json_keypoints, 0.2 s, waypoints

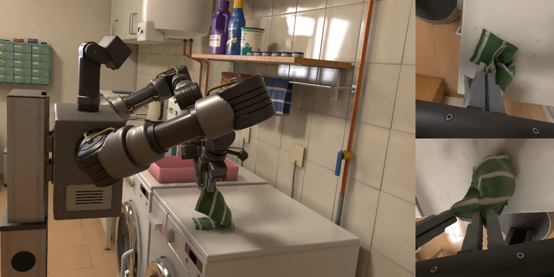R 413 -110 999, 12 43 -89, 1 -90 -44, 8. L 413 -26 992, 6 -26 -96, 100 2 5, 2. Base. Camera -50 -1242 1375, 36 92 -18, 93 -35 8
{"right": {"points": [399.6, -162.4, 1106.5, 413.3, -97.7, 1005.4, 413.6, -122.9, 993.2]}, "left": {"points": [406.3, 4.9, 1107.9, 424.2, -26.1, 992.8, 402.0, -26.5, 991.6]}, "base": [0.0, 0.0, 0.000]}

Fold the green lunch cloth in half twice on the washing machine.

{"right": {"points": [403.4, -123.7, 1115.0, 417.0, -62.0, 1012.2, 417.3, -84.5, 1001.8]}, "left": {"points": [409.6, 43.0, 1115.3, 428.5, 12.5, 1000.1, 404.0, 12.0, 998.9]}, "base": [0.2, 0.0, -0.001]}
